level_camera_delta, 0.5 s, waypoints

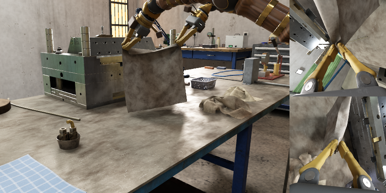R 150 23 1084, -63 77 -5, -33 -20 92, 2. L -75 36 1001, -58 72 39, 27 61 -74, 1. Camera 315, 0 24 97, 100 0 0

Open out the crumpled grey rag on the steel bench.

R499499499499500500498 L500500500500500500499
